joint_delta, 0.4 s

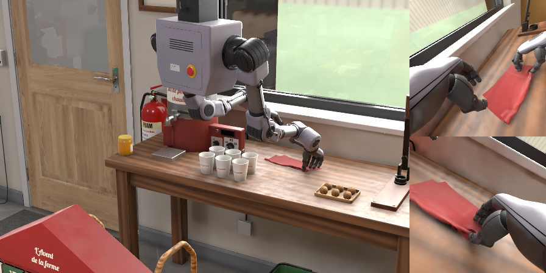R joints 18 -10 60 14 -42 -16, 574 -108 817, 2 23 -97, 97 22 7, 31, tips 15 23 125, 22 69 126, 5 69 125, -13 70 121, -33 70 109. L joints 21 -8 78 25 -64 -27, 593 103 928, 1 -28 -96, -88 45 -14, 44, tips 15 -17 124, 23 -76 125, 5 -76 125, -13 -77 122, -34 -77 109. Torso joints 597. Base. Camera -1612 -1636 1850, 67 67 -32, 70 -71 -1

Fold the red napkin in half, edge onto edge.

R493500503502504497506t499496499i500504500m500504500r500504500l499503500 L499500502500499500499t500500500i500500500m500500500r500500500l500500500 B500500500
